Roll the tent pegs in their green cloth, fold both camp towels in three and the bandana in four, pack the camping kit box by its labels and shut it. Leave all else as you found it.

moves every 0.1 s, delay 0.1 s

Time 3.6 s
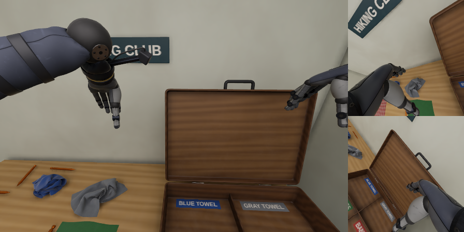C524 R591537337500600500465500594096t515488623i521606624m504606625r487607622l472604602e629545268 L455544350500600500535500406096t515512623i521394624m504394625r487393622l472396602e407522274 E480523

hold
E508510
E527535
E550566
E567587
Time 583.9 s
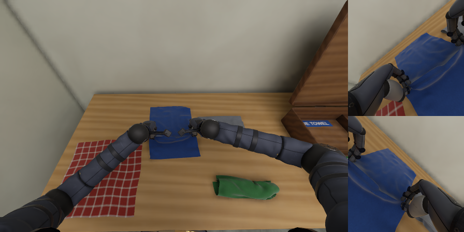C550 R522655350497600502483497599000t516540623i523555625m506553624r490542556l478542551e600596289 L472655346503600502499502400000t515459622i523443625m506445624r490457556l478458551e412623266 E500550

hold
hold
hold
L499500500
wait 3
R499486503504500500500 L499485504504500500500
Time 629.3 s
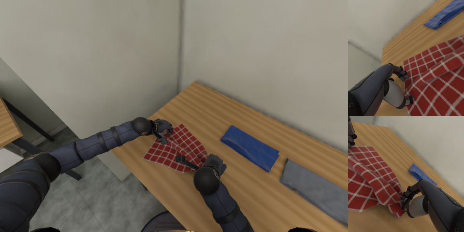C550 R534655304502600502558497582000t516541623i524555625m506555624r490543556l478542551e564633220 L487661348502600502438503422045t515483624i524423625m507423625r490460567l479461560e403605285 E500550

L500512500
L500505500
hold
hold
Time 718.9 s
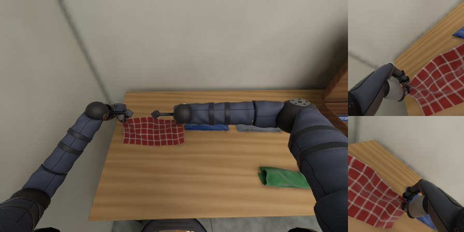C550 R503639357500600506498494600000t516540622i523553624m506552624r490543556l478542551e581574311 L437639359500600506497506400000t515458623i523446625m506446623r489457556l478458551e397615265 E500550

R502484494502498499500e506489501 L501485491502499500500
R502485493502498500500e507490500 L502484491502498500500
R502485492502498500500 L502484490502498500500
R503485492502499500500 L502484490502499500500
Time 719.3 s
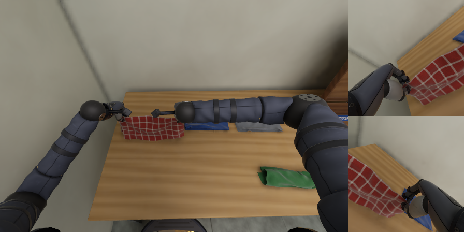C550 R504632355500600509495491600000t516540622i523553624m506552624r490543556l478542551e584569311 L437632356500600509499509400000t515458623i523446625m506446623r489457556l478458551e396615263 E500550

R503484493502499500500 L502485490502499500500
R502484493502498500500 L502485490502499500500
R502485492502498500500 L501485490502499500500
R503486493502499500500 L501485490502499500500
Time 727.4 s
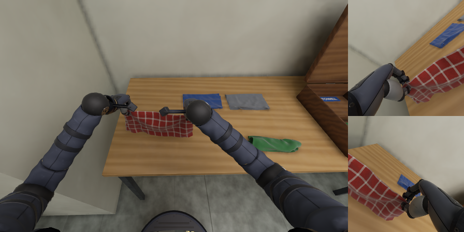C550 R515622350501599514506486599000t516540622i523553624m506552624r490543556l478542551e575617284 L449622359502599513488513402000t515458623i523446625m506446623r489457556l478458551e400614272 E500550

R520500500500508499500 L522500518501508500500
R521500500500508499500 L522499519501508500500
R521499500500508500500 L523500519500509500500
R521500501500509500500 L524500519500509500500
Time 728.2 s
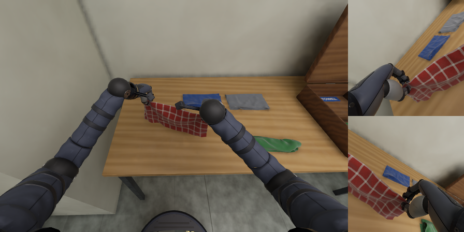C550 R533622350505599513529487595000t515540622i523553624m506552624r490543556l478542551e581617280 L470622375505599512465513407000t515458623i523446625m506446623r489457556l478458551e414610288 E500550

R517501501500507500500 L524500514500507500500
R517501501500507500500 L524501514501507500500
R517501500500507500500e509498497 L524501515501507500500
R517501500500507500500t501507498 L524500515500507500500
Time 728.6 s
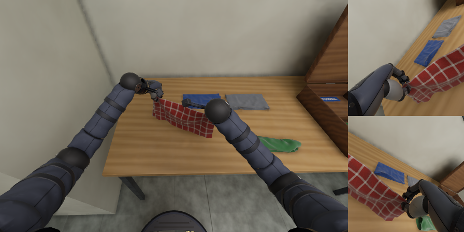C550 R540623350506599512539487591000t516540622i523553624m506552624r490543556l478542551e584617278 L481623381506599512455513412000t515458623i523446625m506446623r489457556l478458551e422607294 E500550

R517501500500507500500 L524500515500507500500
R517501500500507500500 L524501514501507500500
R517500501500506499500 L523501514501506499500
R517500501500507499500 L524500515500506499500
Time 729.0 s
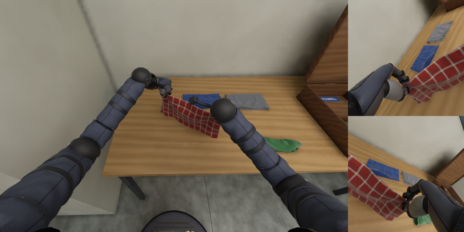C550 R548623351508599511548486587000t516540623i523553624m506552624r490543556l478542551e587617277 L491623388507599511446514417000t515458623i523446625m506446623r489457556l478458551e430602300 E500550

R517502501501507500500 L525502515501507500500
R518505502501507500500 L527504515501507499500
R518506503501507499500 L527505516501506499500
R518505503501507498500 L527505516502507499500
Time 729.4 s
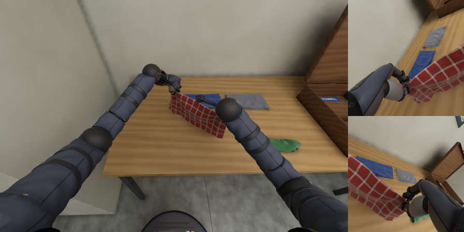C550 R556625352509599512557485581000t516541623i523553624m506552624r490543556l478542551e589617275 L503625395509599511438514423000t515458623i523446625m506446623r489457556l478458551e441596306 E500550

R517505503501507499500 L528505515502507499500e525479511
R517506503501506499500 L527505516502507499500e525472513
R509508499502504498500 L515507509502504498500e510483508
R497512493502502498500 L500511497502501498500e490505498
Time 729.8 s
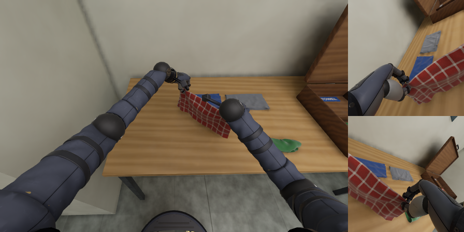C550 R562628352512598512564482575000t516541623i523553624m506552624r490543556l478542551e590617273 L513627401512599512431517430000t515458623i523446625m506446623r489457556l478458551e450586310 E500550

R489513489 L490514490502500498500
R487513489502500498500 L487514489502500498500
R487515488502500498500 L487516488502500498500
R487516486502500498500 L487517486502500498500
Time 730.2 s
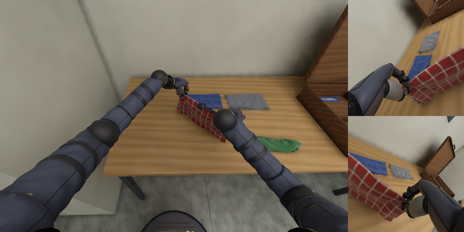C550 R558634348515598515563479574000t516541623i523553624m506552624r490543556l478542551e589620268 L509634396515598515432521430000t515458623i523446625m506446623r489457556l478458551e442595306 E500550

R486517485502500498500e497507490 L486517485502500498500
R485517484502500498500 L485516484502500498500
R485517485502500498500 L484517484502500497500
R485517485502500498500 L484517485502500497500
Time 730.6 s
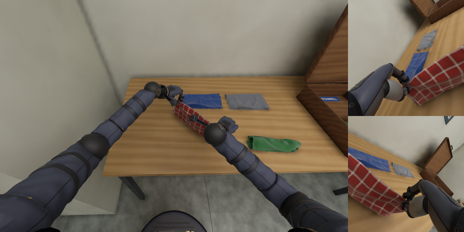C550 R552641341518597518563475574000t516541623i523553624m506552624r490543556l478542551e587623264 L502641390518597519432526431000t515458623i523446625m506446623r489457556l478458551e432604299 E500550

R485517485502500498500 L485518485502500498500
R484519484502500498500 L485519484502500498500
R484519483502500498500 L484519483502500498500e485517479
R483519483502500498500 L483519484502500498500e486516479
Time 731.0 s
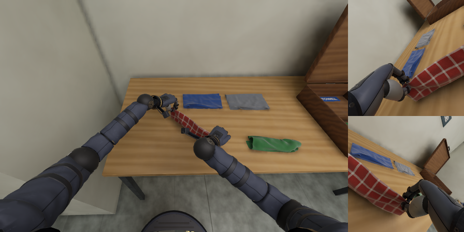C550 R545649334521595521562470573000t516541623i523553624m506552624r490543556l478542551e583627258 L496649383521595522433530432000t515458622i523446625m506446623r489457556l478458551e425611290 E500550

R484519483502500498500 L483519484502500498500
R484519484502500498500e486509483 L484519484502500498500
R485519485502500498500e484509481 L486519484502501498500
R486520485502500498500 L486520485501501498500
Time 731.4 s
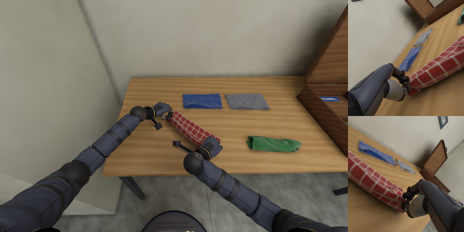C550 R538658327524594524561466572000t516541623i523553624m506552624r490543556l478542551e577630252 L489658376524594525434534433000t515458622i523446625m506446623r489457556l478458551e418616282 E500550

R487520486502500498500 L486520486501500498500
R487520487 L487520487501500498500
R491513491501500499500 L491514491501500499500
R496505496 L497506497
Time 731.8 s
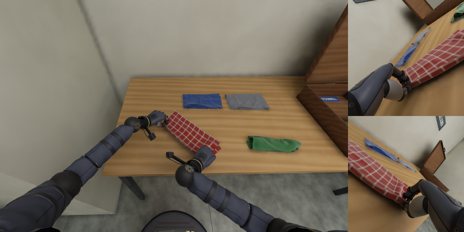C550 R533665322526593527560463571000t516540623i523553624m506552624r490543556l478542551e574632247 L484665371526593526435537434000t515458622i523446625m506446623r489457556l478458551e414619276 E500550

L500501500
hold
hold
hold
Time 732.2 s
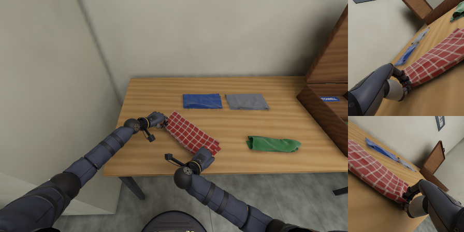C550 R533666322526593527560463571000t516541623i523553624m506552624r490543556l478542551e573632247 L484666370526593526435537434000t515458622i523446625m506446623r489457556l478458551e414619276 E500550

R497500496 L496500497
R495501493e495502492 L493501494
R496501495e495502492 L495501495
hold
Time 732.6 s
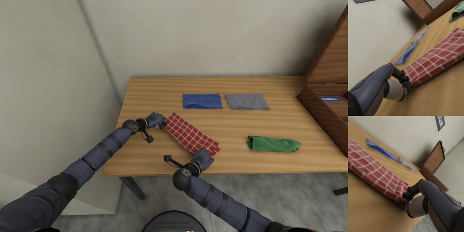C550 R531666320526593527560463571000t516540623i523553624m506552624r490543556l478542551e572633245 L482666369526593527435537434000t515458622i523446625m506446623r489457556l478458551e412619274 E500550

R500500500 L500500500
hold
Ri499496499m500497499
R499499499t500503499i500499500m500501500r500499502l500499501e498501497 L499499499t501498499i500500499m500499500r500501502l500501501
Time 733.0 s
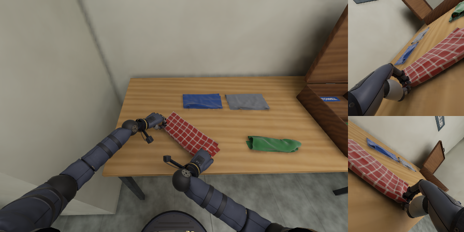C550 R531666320526593527560463571000t516540623i523553624m506552624r490543556l478542551e571633245 L482666369526593526435537434000t515458622i523446625m506446623r489457556l478458551e412619274 E500550

R498498498t500494501i500507501m501508501r500498506l501497503e496502493 L498498498t500507501i500494500m500493501r500502505l501501503
R497498497t499489502i500512501m501513502r500498505l501498507e494502491 L497498497t500513502i501490501m500490502r501504507l501502507
R496499496t499488501m500511501r500499507l500499506e493502491 L496498496t499513502i501491501m500491501r500502507l500501504
R497499497t500493501r500499505l500500504e496501494 L497499497m500495501
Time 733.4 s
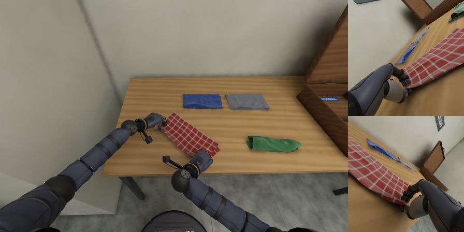C550 R530665319526593527560463571017t515531624i523563626m506563625r490541563l479539557e569634242 L480665368526593527435537434017t515469624i524437625m506436625r490460563l478460557e410619273 E500550

Rm500502500r500499503e499501498 Lr500499503l500500502
Rr500500501l500500501 Lt500501500
Lr500500501
R500500499 L500500499
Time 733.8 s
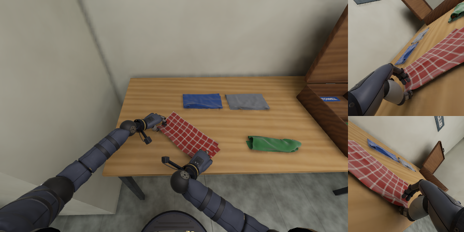C550 R530665319526593527560463571022t515529625i523565626m506565625r490540566l478539559e569634241 L480665367526593526435537434021t515471624i524435625m506434626r490460566l478460558e410619273 E500550

R496500496 L496499495l501501501
R492499492 L492499492
R490499490 L490499490
R490499490 L490499490
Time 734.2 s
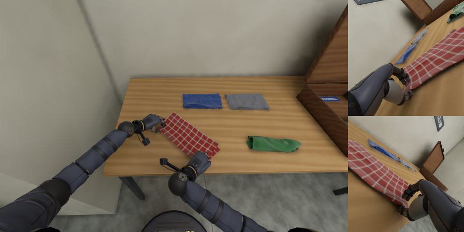C550 R527665316526593527560463571022t515529625i523565626m506565625r490540566l478539559e567634240 L477665364526593527435537434021t515471624i524435625m506434626r490460566l479461559e407619270 E500550

R492496491499500501500 L492496492499500501500
R494492493 L493492494
R494490494498500502500 L494490494499500501500
R495490495498500502500 L495490494498500502500
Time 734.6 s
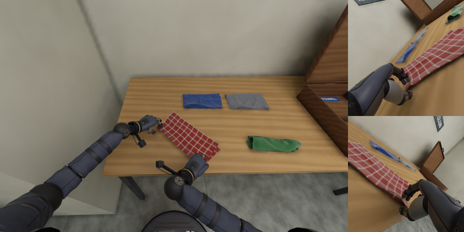C550 R524662312525594525561465571022t515529625i523565626m506565625r490540566l478539559e564635239 L474662361525593526435536433021t515472624i524435625m506434626r490460566l479461559e403618267 E500550

R498488497498500502500 L498488497497500503500
R500486500497500503500 L501485501497500503500
R502485502496500503500 L502484503497500503500
R502484503497500503500 L502485502497500503500
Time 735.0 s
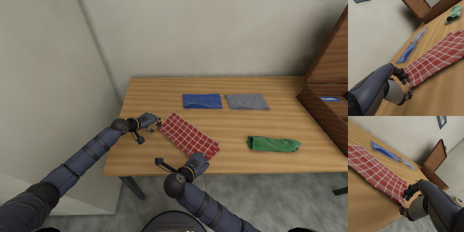C550 R523656312521596521562471573022t515529625i523565626m506565625r490540566l478539559e564635239 L474656361521595521433530432021t515472624i524435625m506434626r490460566l479461559e402616269 E500550

R502484502497500503500 L502484502496500503500
R501486501497500503500e500499507 L502485501497500503500
R501491501 L501491501498500502500
R501497501
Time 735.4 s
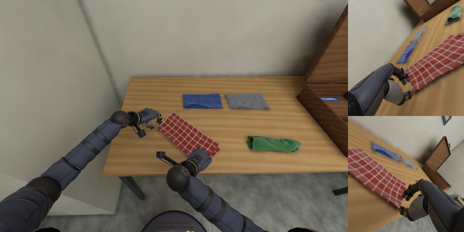C550 R524651312517597517563476574022t515529625i523565626m506565625r490540566l478539559e563635241 L474651361517597517432524431021t515472624i524435625m506434626r490460566l479461559e403615273 E500550

hold
hold
R504499509499494501500t500496500i500504500m500503500 L500498497499495500500t500504500i500495500m500496500
R509497519498487502500t500488500i500512500m500512500 L500497494498490501500t500513500i500487500m500488500
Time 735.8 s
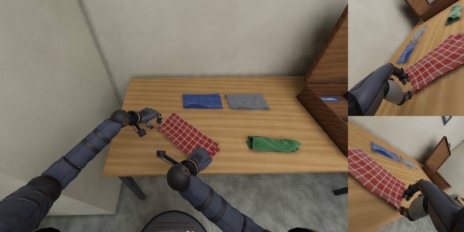C550 R525651314516597517560476576023t515528625i523566626m506566625r490540566l478539559e565634242 L474650361516597517434523428023t515472624i524434625m506434626r490460566l479461559e403615272 E500550

R511496523498485502500t500480500i500520500m500520500 L501496492497488501500t500520500i500480500m500480500
R511496523498485502500t500479500i500521500m500521500 L501496492497488501500t500520500i500480500m500480500
R510496522498485503500 L500497493498488501500
R509496523498485503500 L499497493498488501500
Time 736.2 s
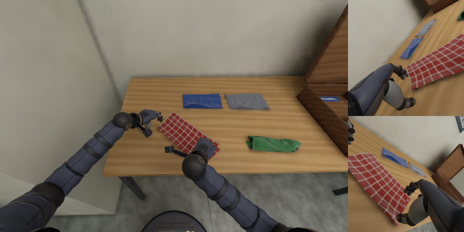C550 R529649324509598517542481589069t515505625i523589626m507589626r490540566l478539559e575632247 L474649357512598516448520417068t515494625i524411625m506411626r490460566l479461559e406619268 E500550

R509496523498486502500 L499496493497488501500
R510496522498486502500e525489515 L500496493497488501500
R511497522498485502500 L500497493497488501500
R510497523498485502500 L500497493497488501500
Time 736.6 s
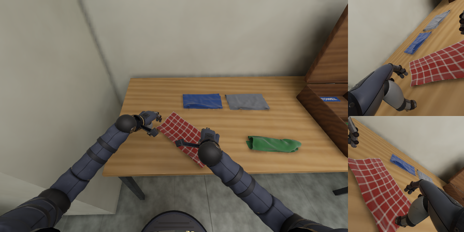C550 R533648334503599515522485597073t515503625i523591626m507590625r490540566l478539559e586627253 L473647354508599513464515408072t515496624i524410625m506410626r490460566l479461559e410623266 E500550

R505498520498485503500 L505498492498488500500
R501499518498485502500 L509500492498489499500
R500500517499485502500 L511501493498490499500
R499501517499485502500 L511501493498490499500
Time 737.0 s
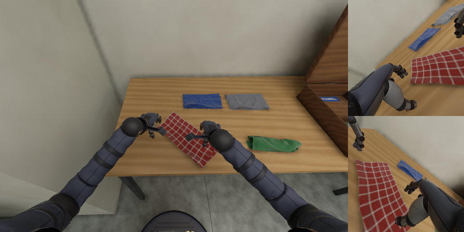C550 R533647343497599512499488599073t515503625i523591626m507591625r490540566l478539559e593622259 L476647351507599511481513403072t515496624i524410625m506410626r490460566l479461559e418626264 E500550

R499501517498485502500 L511501492498490499500
R500500517498485502500 L511501493499490499500
R500501517498485502500 L511501493499490498500
R499501517498484502500 L510501492498490498500
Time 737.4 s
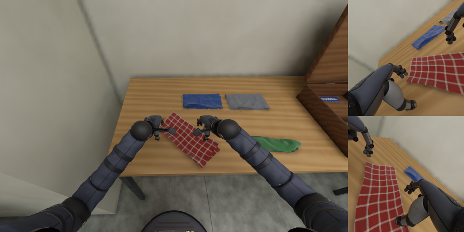C550 R533648350492599507476491597073t515503625i523591626m507591625r490540566l478539559e597617265 L481648348508599510497511401072t515496624i524410625m506410626r490460566l479461559e426629261 E500550

R499501518498484502500 L510501492498489499500e512502501
R500501518498485502500 L511501493498489499500e506499506
R499500518498485502500 L511501493498490498500e504498508
R498501516499485502500 L511501493498490498500e505498508
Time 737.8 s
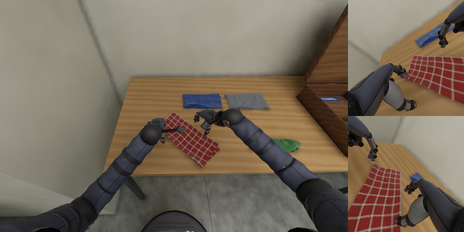C550 R532648358489599501454494589073t515503625i523591626m507591625r490540566l478539559e599611274 L486648344509599509513508401072t515496624i524410625m506410626r490460566l479461559e429629263 E500550

R497503513498485502500 L512504496499489498500e507498509
R495506510498485501500 L515506499500489498500e510498510
R493508508498484501500 L516508500500489498500e516500506
R492508508498484501500 L515508500499488498500
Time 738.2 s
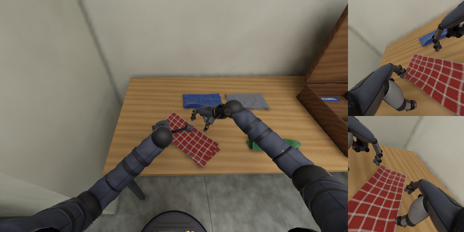C550 R530650362487599495435495576073t515503625i523591626m507591625r490540566l478539559e596608281 L492650343511599510530506405072t515496624i524410625m506410626r490460566l479461559e434629266 E500550

R493507508498484501500 L515508500499488498500
R493507508498484500500 L516508500500489498500
R493508509498484500500 L516508500500489498500
R493508508498484501500 L515508500500488498500
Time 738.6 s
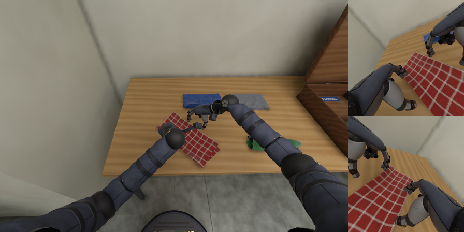C550 R527654366488599489418497558073t515503625i523591626m507591625r490540566l478539559e589605289 L499654344512599511546504412072t515496624i524410625m506410626r490460566l479461559e445630265 E500550

R493508508498484501500 L515508501500488498500e518496506
R493508507498485500500 L515508501500489498500e511494511
R494511503499491500500 L509511502e503494512
R496514499 L504514502500498500500e495496510
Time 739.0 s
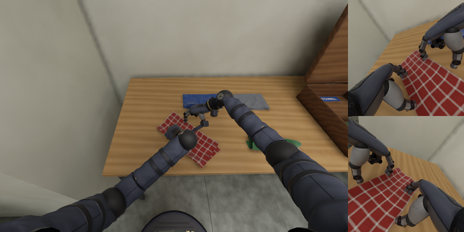C550 R524658368490598484408497540073t515503625i523591626m507591625r490540566l478539559e580603296 L505658344513598513559503419072t515496624i524410625m506410626r490460566l479461559e450628269 E500550

R499510498 L501509501e495498507
hold
hold
R499503498498505501500 L500504499501500498500
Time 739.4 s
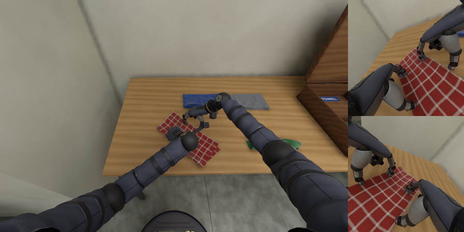C550 R524660368490598484408497540073t515503625i523591626m507591625r490540566l478539559e579604296 L505660345513598513559503420072t515496624i524410625m506410626r490460566l479461559e449627271 E500550

R497507496496509503500 L500507499503499496500
R497508494495511504500 L499508498504499496500
R497507495496511503500 L500507498504499496500
R499505497497507502500 L500505499
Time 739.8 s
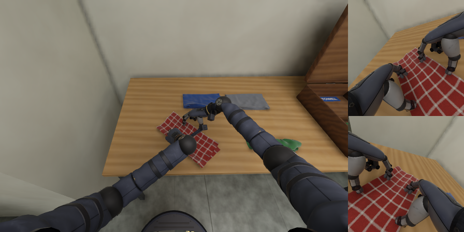C550 R522664366483596480416496554073t515503625i523591626m507591625r490540566l478539559e581607292 L505664344518597518561504421072t515496624i524410625m506410626r490460566l479461559e447629267 E500550

R500501499499502501500
R500500500
hold
hold
